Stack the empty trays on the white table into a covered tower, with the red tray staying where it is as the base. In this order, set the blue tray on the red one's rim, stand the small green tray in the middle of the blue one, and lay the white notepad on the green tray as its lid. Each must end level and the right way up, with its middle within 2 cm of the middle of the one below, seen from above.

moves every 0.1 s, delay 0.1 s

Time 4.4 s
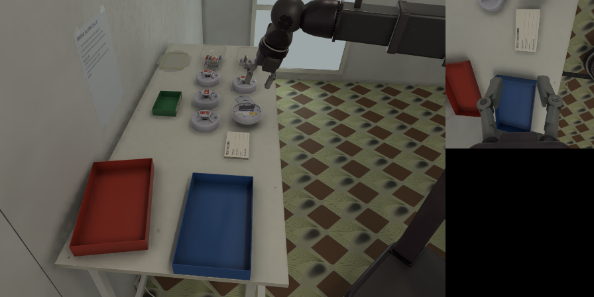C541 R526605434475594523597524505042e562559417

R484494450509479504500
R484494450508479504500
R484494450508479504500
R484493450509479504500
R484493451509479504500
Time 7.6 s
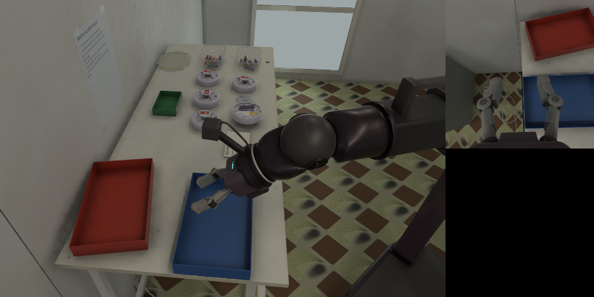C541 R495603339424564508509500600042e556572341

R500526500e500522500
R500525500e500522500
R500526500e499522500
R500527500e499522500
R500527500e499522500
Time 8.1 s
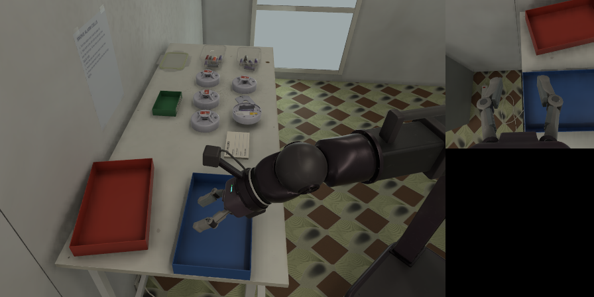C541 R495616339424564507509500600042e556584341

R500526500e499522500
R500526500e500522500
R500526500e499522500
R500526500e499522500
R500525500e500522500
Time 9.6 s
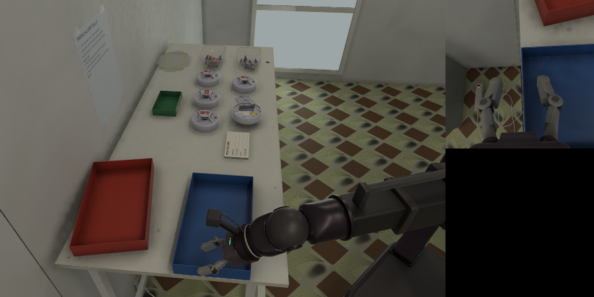C541 R495653339424564508509500600042e556622341

R500510500e500510500
hold
hold
hold
hold
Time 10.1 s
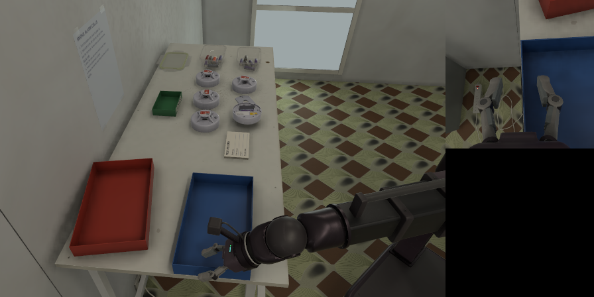C541 R495658339423563508509500600042e557627341

R500505500500500497500
R502510500499500493500
R503515500499500488500
R504517500499500485488
R504515500499500486500
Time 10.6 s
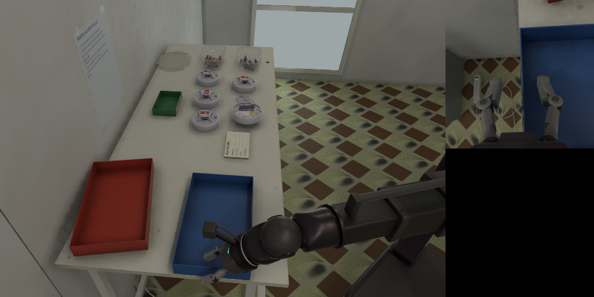C541 R495662339431572507509499600042e555627341

R503511500499500489500
R502505500
hold
hold
R500500500500500500470
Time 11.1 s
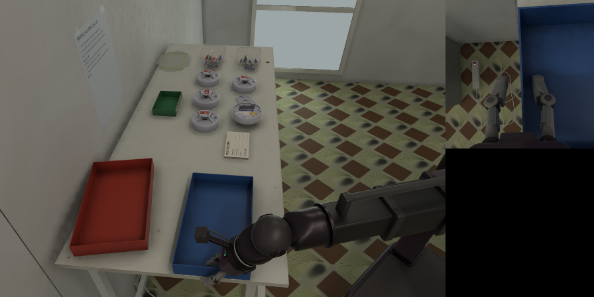C541 R497666339441580506509499600030e550627342

hold
hold
hold
hold
hold
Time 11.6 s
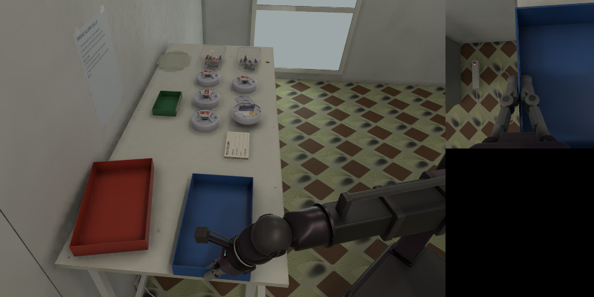C541 R497666339441580506509499600002e550627342

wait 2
R500498500
R500492500e499491500
R500483500e500484500
R500475500e501479500
R500472500e502477499
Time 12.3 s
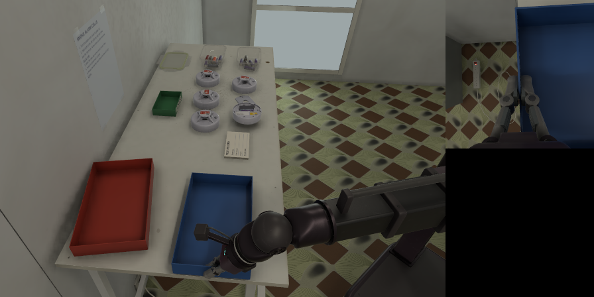C541 R497663339441580506509500600001e550624342

R500473500e502477499
R500477500e499478499
R500484500e498483500
R500493500501500499500
hold
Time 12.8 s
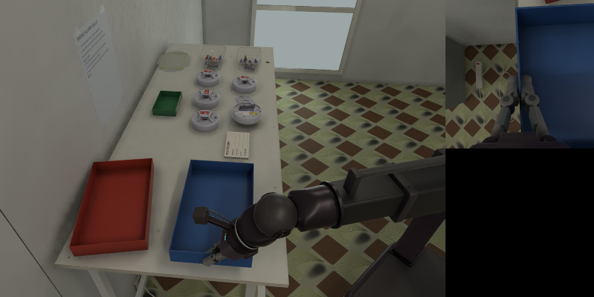C541 R497651339440580506509500600001e550612342

hold
hold
R493499502
R483499503
R471500506
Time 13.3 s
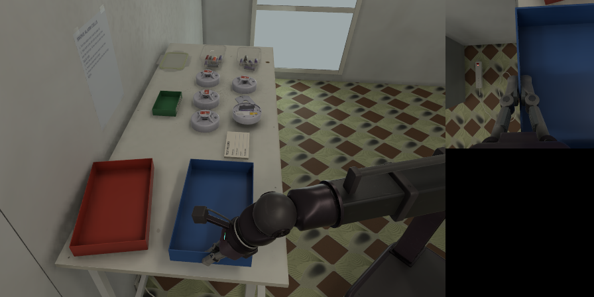C541 R496651340441580506509500600001e549612342

R462500508
R455500510
R453500511
R453500510
R454499510501501500500
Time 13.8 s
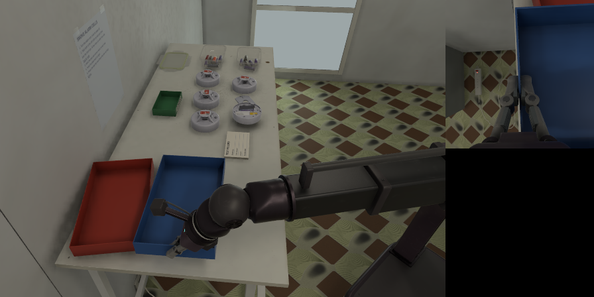C541 R475651344441581506509500600001e529612345

R454499511
R454500511
R455500511
R455499511
R456499509
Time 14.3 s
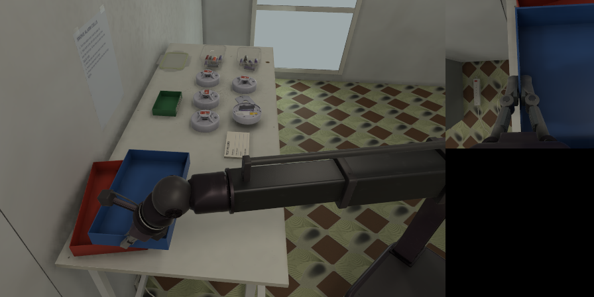C541 R450651350441581506510500600001e504612350

R458499508
R467500507
R479499505
R491499503
hold
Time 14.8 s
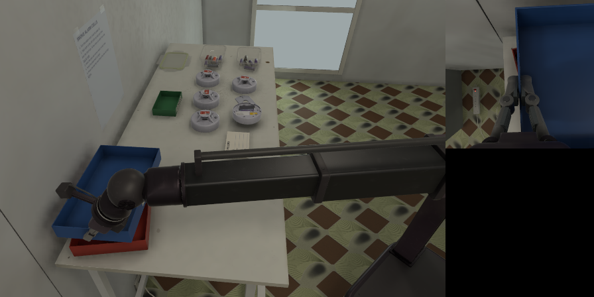C541 R431651354441581506510500600001e485612353

R500500500
hold
hold
R500504500e501505500
R500511500e501512500
R500515500e501516500
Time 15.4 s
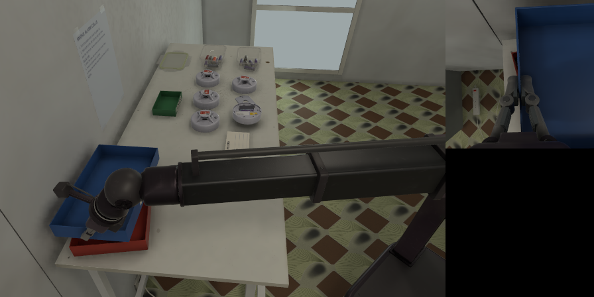C541 R430651354441581506510500599001e484612353

R500512500e501513500
Re500506500
hold
R501500500
hold
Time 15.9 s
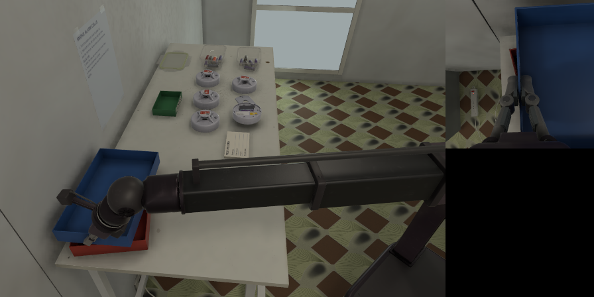C541 R430656354441580507510499599001e484617353

R500500500499501500500
R500501500499501500536
R500501500
hold
hold
hold
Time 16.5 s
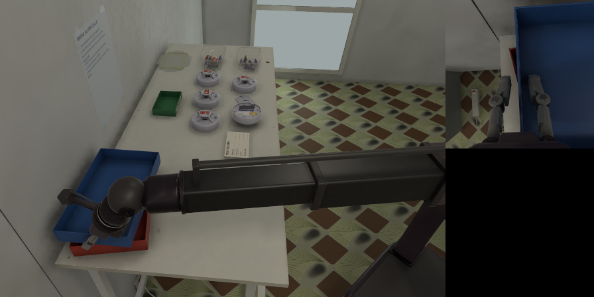C541 R430656354441580507511500599028e484617353

hold
R500498500500500501500
R499494499501500505500
R500489501501500510500
R501482507502502516500
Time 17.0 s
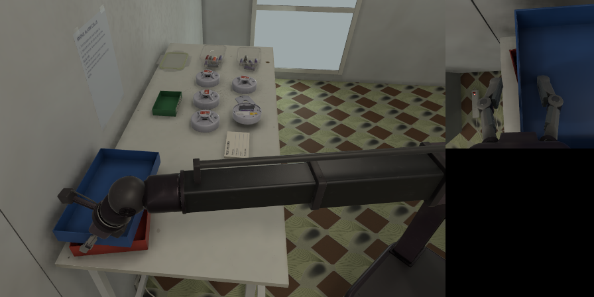C541 R430655354439579507511499599042e485617353

R503478518502505518500
R507482534502509514500
R510489548502513508500
R510495555501515504500
R510498556500516502500
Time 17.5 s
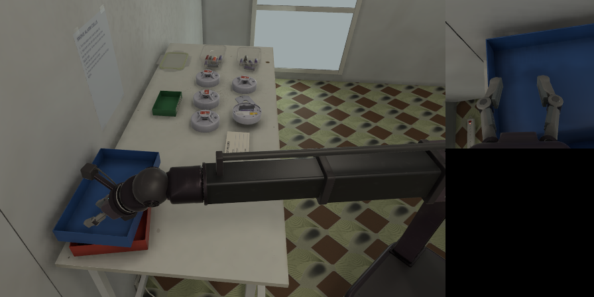C541 R433647368424562518523500597042e495617360

R511500555500516500500
R511500554501516500500
R510500553501516500500
R510500553500516500500
R511501554500516500500
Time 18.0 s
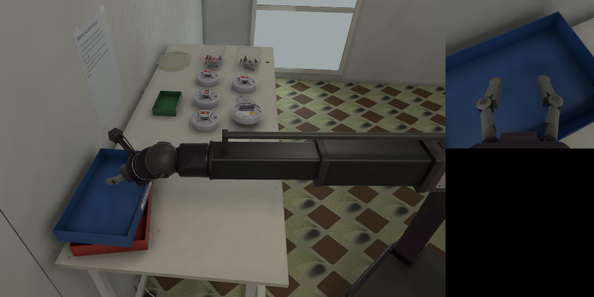C541 R439646397431561540550500587042e497617377

R511500554500516500500
R512500554501516500500
R512500552500516499500
R512500553500516499500
R512500553500516500500
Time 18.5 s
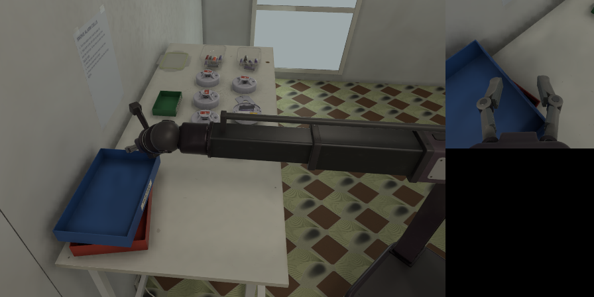C541 R445647426446561558573500568042e496617395

R512500554500516500500
R512500554500516499500
R510500554500516499500
R509500555500516500500
R510500554500516500500
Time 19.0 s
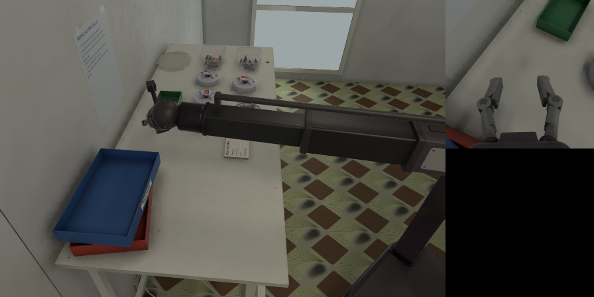C541 R451647455465561571590499544042e493617415

R512500553499516500500
R511500546499514500500
R506500526500508499500
R502500507
hold
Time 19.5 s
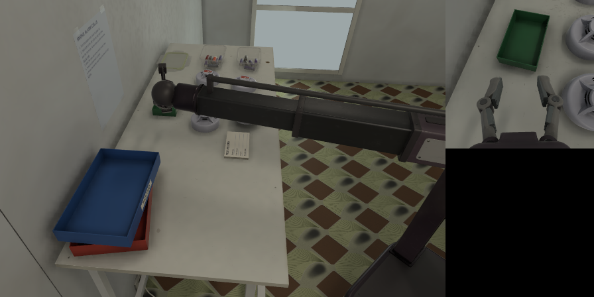C541 R457647479484562576598500521042e488617434

hold
hold
hold
R500500502
R501500511500503501500
R502500522501506501500
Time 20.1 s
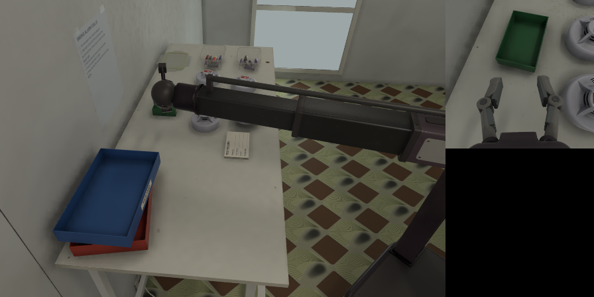C541 R457647480484562577598499521042e488617434

R506500537501510500500
R509500548500514500500
R510500551499515500500
R510500548499514500500
R508499536500510500500
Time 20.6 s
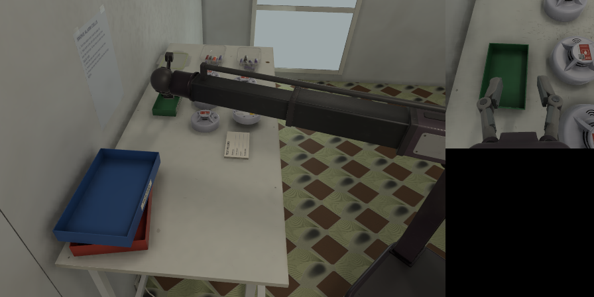C541 R461647502501562578600500499042e484617452

R505499524500507500500
R502500511
R500500504
hold
hold
hold
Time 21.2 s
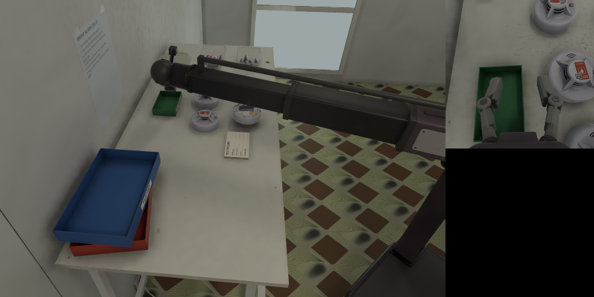C541 R463647511508562578600500490042e482617463

hold
R500505499e499505500
R500513500e499514500
R500521500e499520500
R500523500e499522500
R500520500e499521500
R500514500e499514500
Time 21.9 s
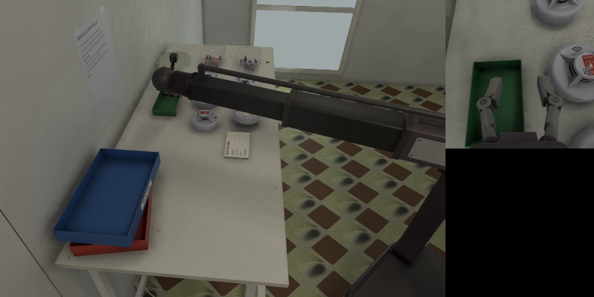C541 R463655511508562578600500490042e482624463

hold
hold
hold
hold
R500504499497500500500
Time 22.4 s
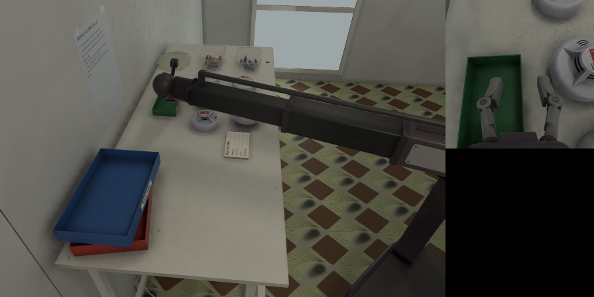C541 R463658511508562578600500490042e482628463

R500509498493500500500
R499515498488500501500
R499518497485500502488
R499515498487499501500
R500510498491499501500
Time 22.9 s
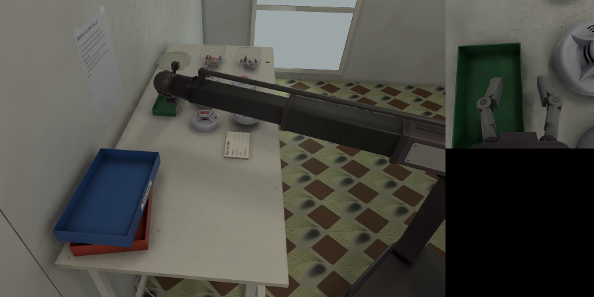C541 R463664510507574567600500490042e482628466

R500506499495500501500
R500502500498500500500
hold
R500500500500500500470
hold
